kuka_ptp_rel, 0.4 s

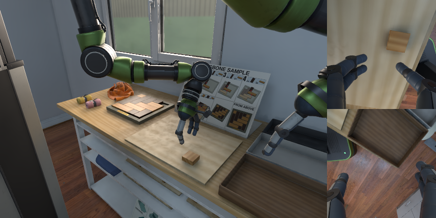R joints -13 59 16 9 -115 14, 659 -69 1012, 0 0 -100, 100 0 0, 126, tips 0 -75 146, 12 74 147, -12 74 147. L joints 7 1 86 30 -111 55, 431 215 862, 2 4 -100, -55 -83 -4, 55, tips 0 37 145, 12 -36 146, -12 -35 146. Torso joints 775. Base. Camera 384 -430 1269, -6 91 -42, 100 6 -1

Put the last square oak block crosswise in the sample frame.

R: PTP_REL {A1 -0.01, A2 -0.03, A3 0.07, A4 0.00, A5 -0.03, A6 0.02}
L: PTP_REL {A1 -4.18, A2 2.22, A3 -5.91, A4 0.60, A5 4.68, A6 0.70}
L: GRIP(55.7)
